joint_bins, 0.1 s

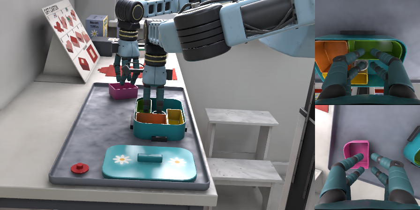R joints 65 48 -78 97 71 -86 -65, 489 -221 74, 2 -3 -100, -39 92 -4, 16, tips 19 -16 131, 19 16 131, -19 16 131, -19 -15 131. L joints 71 8 -95 88 -108 82 -10, 403 -45 43, 0 0 -100, -2 -100 0, 11, tips 19 13 131, 19 -13 131, -19 -14 131, -19 14 131. Torso joints 779. Base. Camera 447 908 422, -6 -93 -36, -100 4 6

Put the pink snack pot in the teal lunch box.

128 128 128 127 128 129 128 37 128 128 128 128 128 128 128 128 128 128 128 128 131 131 131 132 132 132 130 25 128 128 128 128 128 128 128 128 128 128 128 128 128 128 128 128
